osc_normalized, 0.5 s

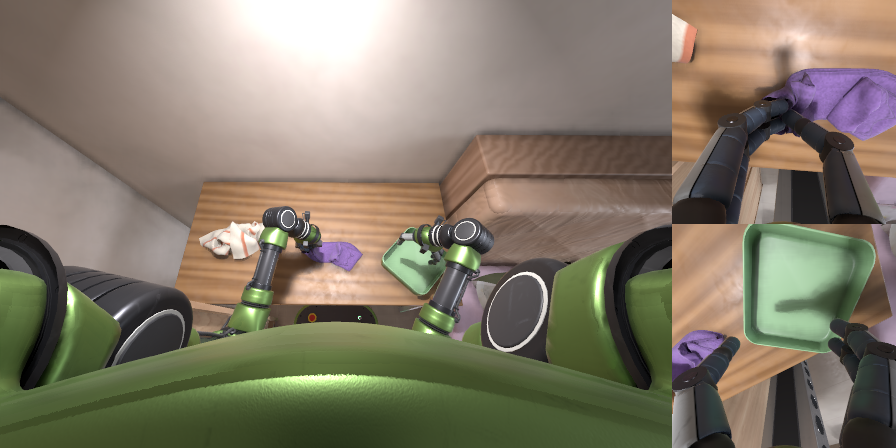R 333 -270 932, 0 0 -100, -49 -87 0, 100, tips 0 -59 146, 12 57 147, -12 58 147. L 373 100 859, 0 5 -100, -6 -100 -5, 0, tips 0 6 145, 12 -4 146, -12 -5 147. Base. Head 0 66. Camera 91 0 1696, 41 0 -91, 0 -100 0

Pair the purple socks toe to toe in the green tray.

[0.000, 0.000, 0.000, 0.000, 0.000, 0.000, -0.59, 0.000, 0.000, 0.000, 0.000, 0.000, 0.000, 0.000, 0.000, 0.000, -0.019, -0.179, 0.098, 0.094, -0.014, -0.072, 1.00, 0.000, 0.000, 0.000, 0.000, 0.000, 0.000, 0.000, 0.000, 0.000, 0.000, 0.000, 0.000, 0.000, 0.000]
